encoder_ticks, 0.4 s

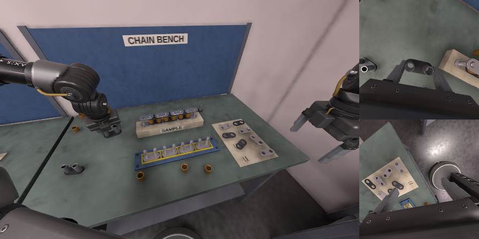R joints 143 42 -129 117 -73 33 -123, 448 -332 232, 0 0 -100, -98 -18 0, 110. L joints 133 50 -133 133 -77 -6 26, 451 414 129, 28 25 -92, 67 -75 0, 66. Torso joints 680. Base. Camera 133 17 534, 74 15 -66, 20 -98 0
3679,2525,579,3380,1213,2427,643,110,3562,2621,536,3561,1171,1979,2349,66,680,0,0,2048

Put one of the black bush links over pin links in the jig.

3680,2526,579,3381,1212,2428,643,110,3532,2475,610,3612,1199,2013,2465,56,679,0,0,2048
